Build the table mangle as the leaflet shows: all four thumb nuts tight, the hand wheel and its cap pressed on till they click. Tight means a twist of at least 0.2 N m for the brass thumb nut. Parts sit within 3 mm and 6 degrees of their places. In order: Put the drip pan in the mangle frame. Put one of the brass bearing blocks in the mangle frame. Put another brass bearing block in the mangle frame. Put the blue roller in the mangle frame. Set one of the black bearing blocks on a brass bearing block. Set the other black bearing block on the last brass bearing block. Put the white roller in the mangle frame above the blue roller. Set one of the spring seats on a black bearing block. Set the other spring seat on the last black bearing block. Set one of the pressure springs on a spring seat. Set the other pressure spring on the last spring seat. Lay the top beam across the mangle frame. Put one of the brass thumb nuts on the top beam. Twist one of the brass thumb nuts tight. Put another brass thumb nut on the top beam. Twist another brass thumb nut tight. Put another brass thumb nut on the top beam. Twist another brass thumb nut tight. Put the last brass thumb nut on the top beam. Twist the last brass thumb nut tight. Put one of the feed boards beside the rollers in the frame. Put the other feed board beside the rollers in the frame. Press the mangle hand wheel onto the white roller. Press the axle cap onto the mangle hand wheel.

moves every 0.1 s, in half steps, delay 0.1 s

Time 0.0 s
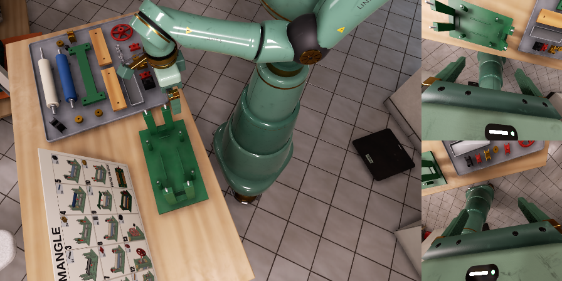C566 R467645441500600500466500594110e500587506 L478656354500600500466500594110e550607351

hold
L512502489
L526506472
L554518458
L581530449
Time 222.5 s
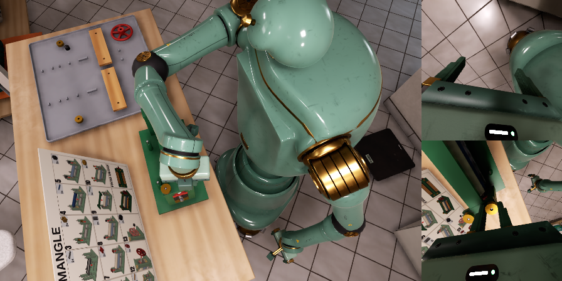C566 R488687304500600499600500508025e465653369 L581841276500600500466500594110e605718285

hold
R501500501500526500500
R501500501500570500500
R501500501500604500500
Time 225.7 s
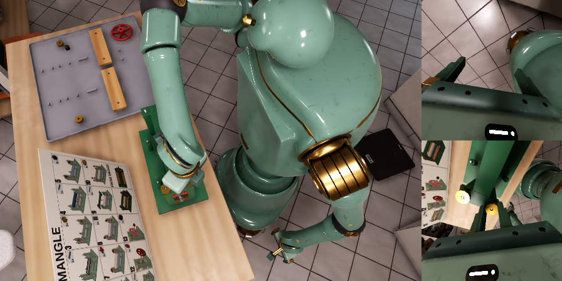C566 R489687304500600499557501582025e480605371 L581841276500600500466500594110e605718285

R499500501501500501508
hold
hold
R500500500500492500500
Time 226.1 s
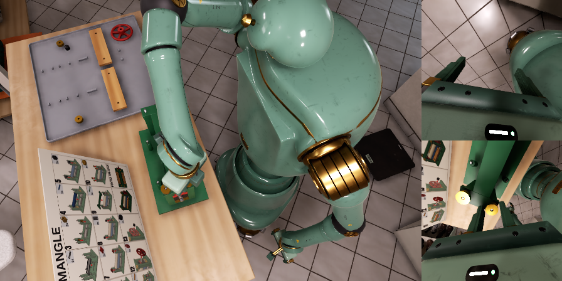C566 R488687304500600500557500582033e480605371 L581841276500600500466500594110e605718285

R500500500500452500500
R501500501500410500500
R501500501500388500500
R500500500500382500500
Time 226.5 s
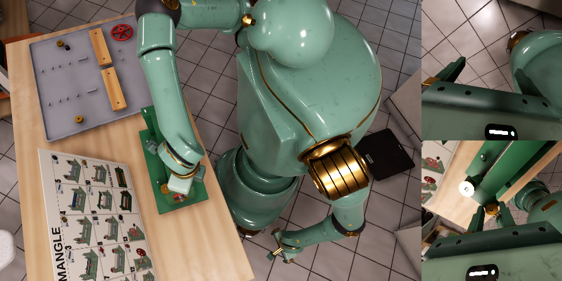C566 R488687304499600500518500598033e476609371 L581841276500600500466500594110e605718285

R500498500500382500500
R500500500500382500500
R501500501501384499500
R503500500503384500500
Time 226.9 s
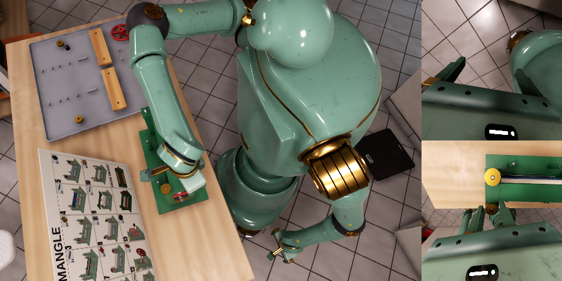C566 R488687304500600499438500578033e469619373 L581841276500600500466500594110e605718285

R500500500501384501500
R500500500500384500500
R501500501500384500500
R500500500500384500500
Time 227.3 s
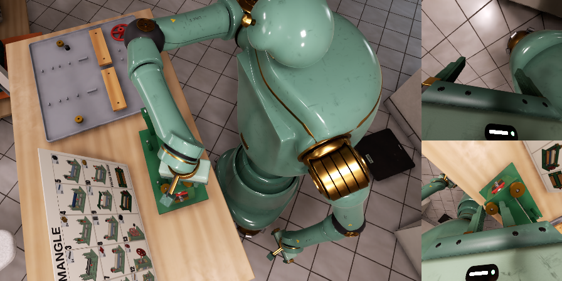C566 R488687304500600500400500506033e465630373 L581841276500600500466500594110e605718285

R503500500500384500500e493554493
R503500500501382501500
R500500500501382501500
R500500500500384500500e502552490
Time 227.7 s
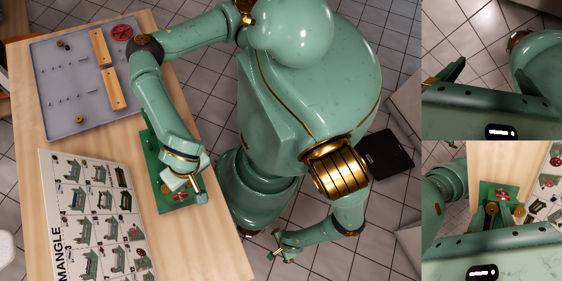C566 R488687304500600499423499437033e463640372 L581841276500600500466500594110e605718285

R500500500500384500500
R503500500500382500500
R503500500501382501500
R501500501500384503500e504520496
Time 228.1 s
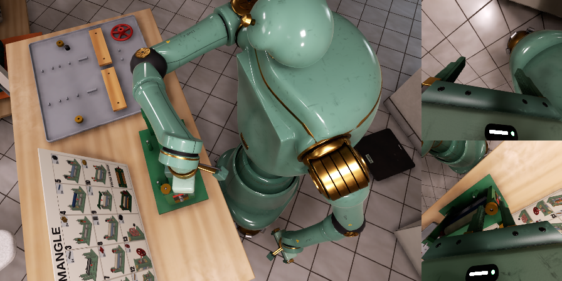C566 R488687304500600500507500400033e464650370 L581841276500600500466500594110e605718285

R500500500500384500500e500504500
R500498500500384500500e499498501
R500500500500384500500e500502500
R500498500500382500500e500500500
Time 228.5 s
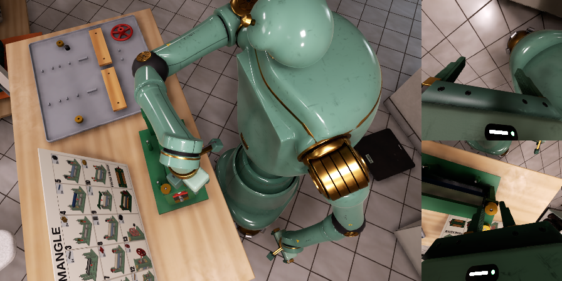C566 R488687304500600500572500431033e465653369 L581841276500600500466500594110e605718285

R501500501500382500500e500502500
R501500501500390500467e500500500
R501498501500430500500
R500498500
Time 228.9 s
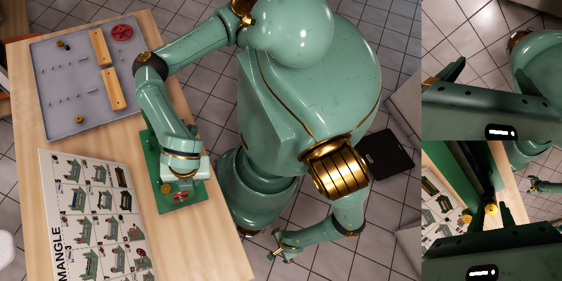C566 R488687304500600499599500513033e465653369 L581841276500600500466500594110e605718285

R500500500500496500500
hold
hold
R501500501500508500500
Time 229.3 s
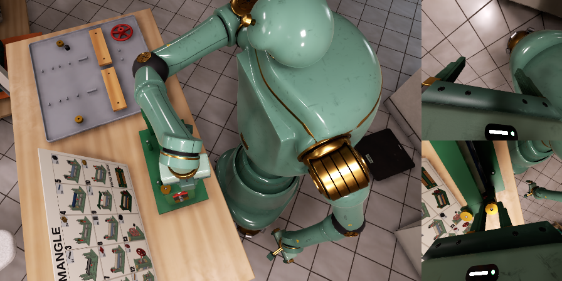C566 R488687304500600499598500518025e465653369 L581841276500600500466500594110e605718285

R501500501500548500500
R501500501500592500500
R501500501500616500500
R501500501500620500500
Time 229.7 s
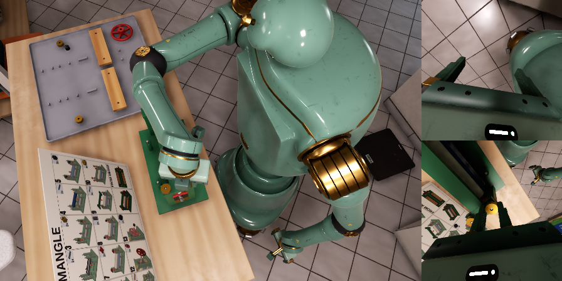C566 R488687304500600499597500475025e464649370 L581841276500600500466500594110e605718285

R501500501500622500500
R501500501500622500500
R501500501500620500500
R503500500500620500500
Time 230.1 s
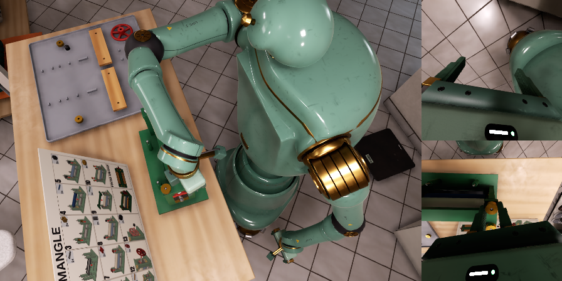C566 R488687304500600499544499410025e464638372 L581841276500600500466500594110e605718285

R503500500500620500500
R503500500500620500500
R503500500500620500500
R503500500500620500500
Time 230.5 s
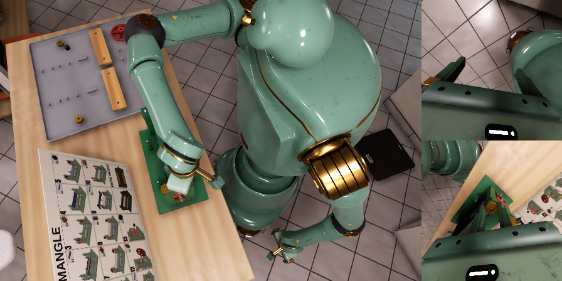C566 R488687304499600499470499405025e466627373 L581841276500600500466500594110e605718285

R503500500500620500500
R503500500500620500500
R501500499500620500500
R501500499499618501500e524466496
